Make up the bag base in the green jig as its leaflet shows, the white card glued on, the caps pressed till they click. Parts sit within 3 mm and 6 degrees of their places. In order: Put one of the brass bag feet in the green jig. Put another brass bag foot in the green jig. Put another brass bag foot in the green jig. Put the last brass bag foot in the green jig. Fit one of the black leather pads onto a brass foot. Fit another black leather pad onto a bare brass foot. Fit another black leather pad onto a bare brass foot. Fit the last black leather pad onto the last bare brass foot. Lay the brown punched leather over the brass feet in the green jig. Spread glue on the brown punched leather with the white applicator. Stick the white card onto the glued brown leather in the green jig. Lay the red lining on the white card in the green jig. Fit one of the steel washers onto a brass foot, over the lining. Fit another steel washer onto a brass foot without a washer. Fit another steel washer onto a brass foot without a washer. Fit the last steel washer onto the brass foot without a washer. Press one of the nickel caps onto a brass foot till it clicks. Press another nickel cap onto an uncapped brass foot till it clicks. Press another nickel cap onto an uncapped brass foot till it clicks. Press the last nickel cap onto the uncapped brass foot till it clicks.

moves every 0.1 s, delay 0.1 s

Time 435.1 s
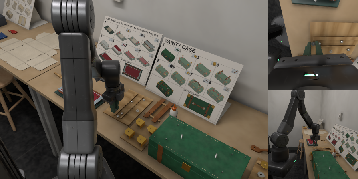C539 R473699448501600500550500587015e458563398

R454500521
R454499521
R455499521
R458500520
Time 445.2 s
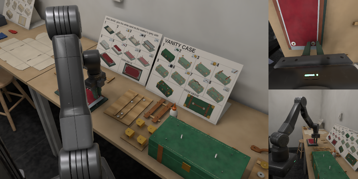C539 R451704478500600500556500583019e445576416

R504491499
R510484499
R526486498
R542492498500501500500
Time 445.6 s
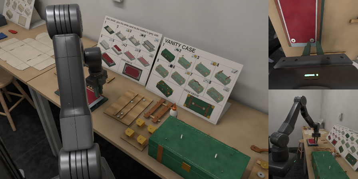C539 R454700477500600500556500583019e447574414

R551497497
R554499497
R555500497
R554500497500501500500
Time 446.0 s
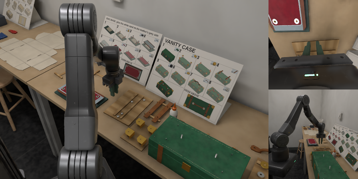C539 R476699476500600500557500582019e457573414

R554499496
R554499496
R552500496500501499500
R547501497
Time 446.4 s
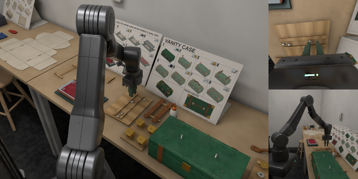C539 R499699475499600500558500581019e470575415

R532507498
R517512499
R506509499
hold
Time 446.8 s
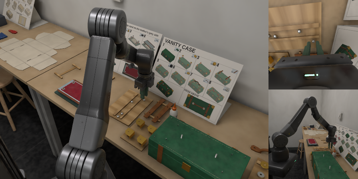C539 R511703475500600500558500581019e478578417

R500499498
hold
hold
hold
R499504499
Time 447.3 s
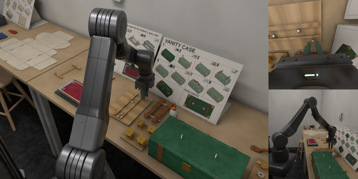C539 R512703474500600500558500581019e478579418

R500510499
R500512499
R500510499
R499507499
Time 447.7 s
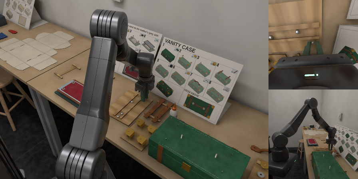C539 R512707475500600500558500581019e479581419

R499504498
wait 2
R500499499
hold
R500499499500500500481
hold
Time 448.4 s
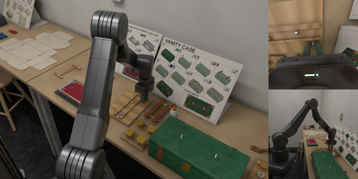C539 R512709474500600500558500581019e479582421

hold
hold
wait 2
R499498499
R499488499
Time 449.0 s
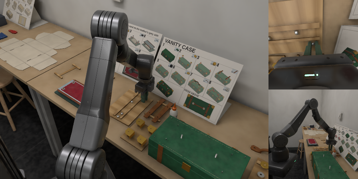C539 R512709474500600500558500581012e479582421

R495478500
R480475502500499500500
R463480505500498500500
R451488508500498500500
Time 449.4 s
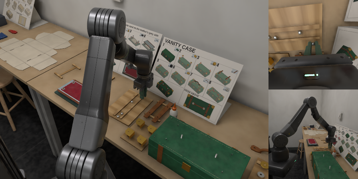C539 R508702475500600500558500581012e476578417

R446495509500498500500
R445499509500497500500
R445500508500497501500
R444500508501498501500
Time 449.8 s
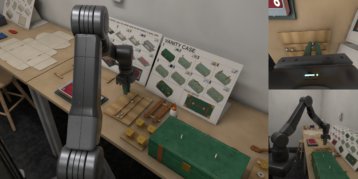C539 R486699479501600500555500583012e463575416

R444499509501498501500
R444499509500497500500
R445499509500497500500
R445499509500497501500
